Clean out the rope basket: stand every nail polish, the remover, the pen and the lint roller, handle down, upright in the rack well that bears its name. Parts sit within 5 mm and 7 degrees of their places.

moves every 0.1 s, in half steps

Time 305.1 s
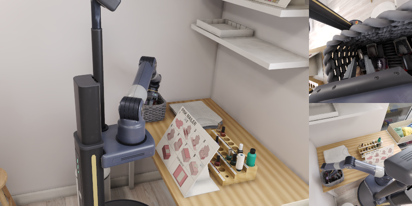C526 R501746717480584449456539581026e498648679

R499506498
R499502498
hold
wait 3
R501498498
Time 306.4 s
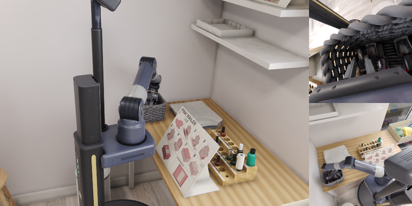C526 R501747717480584449456539581026e498649679

R498504494
R498506492
R498508492
R498508492502498501503
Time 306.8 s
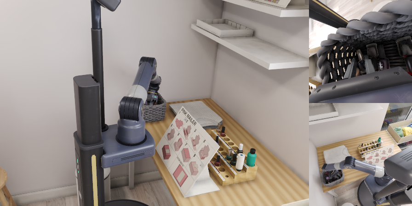C526 R501749716480584449456539581026e498649679

R498508492
R498506492500498500496
R498508492
R498508492
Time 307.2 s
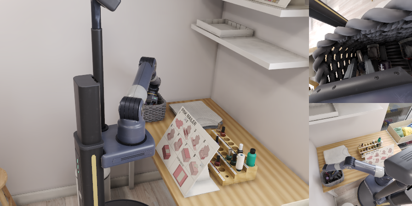C526 R500751715481584449455538581025e498649679

R498508492
R498508492
R498508492
R498508492
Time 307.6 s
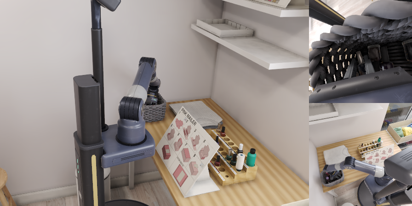C526 R500753714481584449455538581025e498649679

R498508492
R498508492
R498506492
R496504495
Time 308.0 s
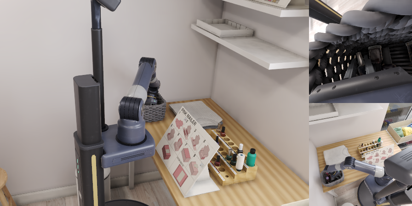C526 R499754712481584449455538581024e498650679

hold
R499498498
hold
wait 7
R499498498500500500494
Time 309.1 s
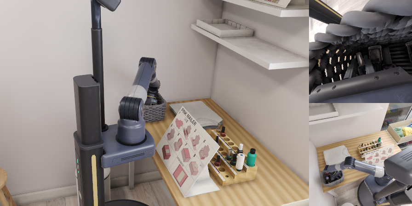C526 R499754712481584449455538581024e498650679

hold
hold
R499500498500500500494
hold
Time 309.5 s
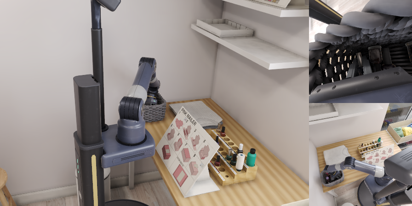C526 R499754713481584449455538580016e498650679

R499500498502500499494
hold
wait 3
R499498498
R499496498
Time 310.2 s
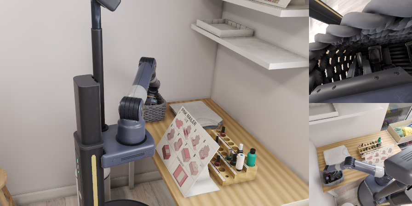C526 R499754713481584450455538581015e498649679

R500492500
R501488502
R499484504
R497480505
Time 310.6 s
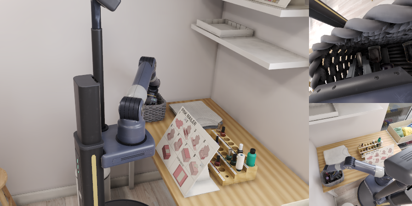C526 R499752714481584450455538581015e498649679

R496474509
R497470511
R498470513
R499472513
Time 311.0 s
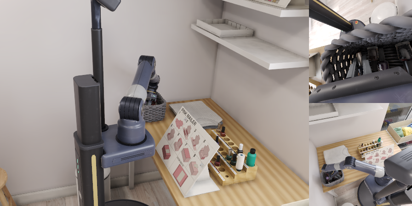C526 R499746717481584450455538581015e497647678

R499474511
R498478507
R500484506
R499492502
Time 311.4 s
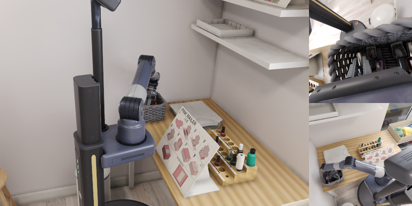C526 R498742718481584450455538581015e497646678

R500496500
R499498498
hold
hold
R499490498
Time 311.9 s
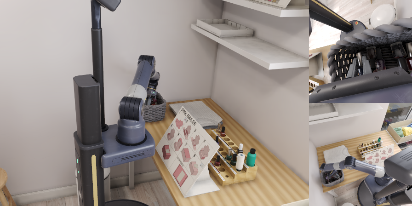C526 R498742719481584450455538581015e497646678

R501482496
R501468496
R503456495
R503442495
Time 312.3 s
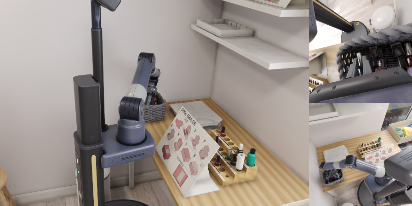C526 R499734718481584450455538581015e496642676

R504434493501500502500
R507430490503502503500
R510428485505504505500
R516424477510508507500
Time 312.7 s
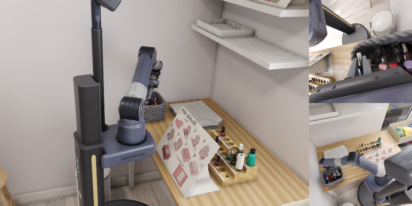C526 R501719716477586453455533583015e497631671

R522426469515510510500
R524432460518512512500
R522446454520514511500
R522474452520518511500
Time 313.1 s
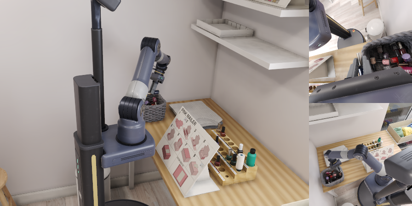C526 R506706707466589469462517591015e501615657

R522504454517520510500
R523538458513520509500
R524562460510520507500
R523576458510522506500
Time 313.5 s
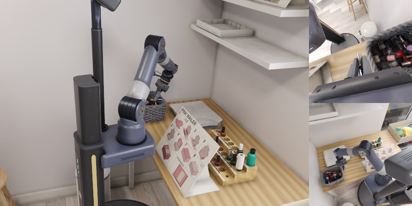C526 R511717698456588484477506597015e507610650

R522580454509524504500
R521580450507526502500
R520578445506528500500
R517574441504528499500
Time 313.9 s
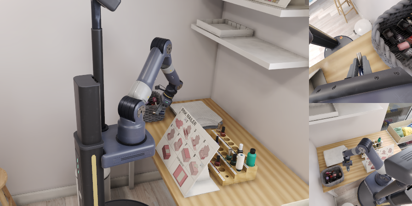C526 R515732689453588496494501600015e516613648

R514568440503526497500
R511560451501518496500
R509552464499512496500
R503542480499506498500
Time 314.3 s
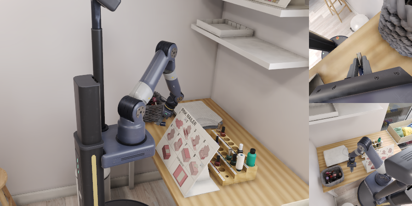C526 R517748678455589504509500600015e523617648

R500532492
R499520498
R499512498
hold
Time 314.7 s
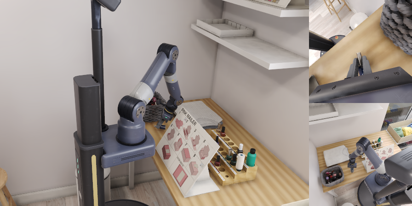C526 R517752678455589504510500600015e525621651

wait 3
R499500498
R499502498
R500504500
R500506500
